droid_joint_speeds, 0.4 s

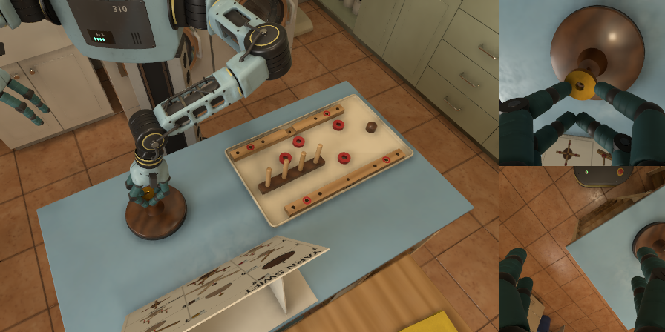R joints 93 43 -64 109 -78 115 160, 411 -158 1106, 0 0 -100, 0 100 0, 112, tips 19 -66 131, 19 66 131, -19 66 131, -19 -66 131. L joints 102 44 -110 105 91 -63 -5, 505 132 921, 18 -17 -97, -41 88 -23, 22, tips 19 20 131, 19 -18 130, -19 -14 128, -19 1 127. Torso joints 681. Base. Camera 903 401 1689, -55 -3 -83, -6 100 1

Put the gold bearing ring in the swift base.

[0.00, 0.00, 0.00, 0.00, 0.00, 0.00, 0.00, 0.00, 0.000, 0.000, 0.000, 0.000, 0.000, 0.000, 0.000, 0.000, 0.000, 0.000, 0.000, 0.000, -0.05, -0.02, -0.01, -0.03, -0.04, 0.04, 0.00, 0.93, 0.000, 0.000, 0.000, 0.000, 0.000, 0.000, 0.000, 0.000, 0.000, 0.000, 0.000, 0.000, 0.000, 0.000, 0.000, 0.000]
